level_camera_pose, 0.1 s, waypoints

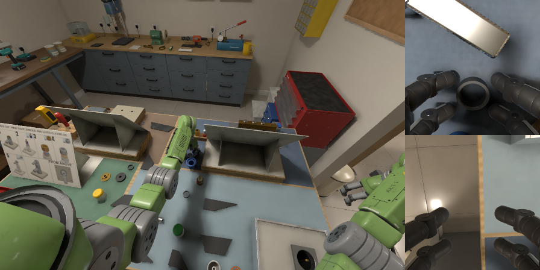R 585 589 209, 0 100 0, -98 0 19, 44, tips 18 -30 146, 18 30 147, -18 30 147, -18 -30 147. L -76 745 529, 0 100 0, 94 0 35, 33, tips 18 25 147, 18 -24 147, -18 -25 147, -18 26 147. Base. Head 11 47. Camera 760, 0 73 68, 100 0 0
R646647302500600500402500519044t500500500i500500500m500500500r500500500 L481686382500600500594500535033t500500500i500500500m500500500r500500500 B500500500 E500500

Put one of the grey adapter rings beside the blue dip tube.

R646647302500600500402500519045 L481679382500600500594500535025t500498500i500501500m500501500r500499500 B501500500
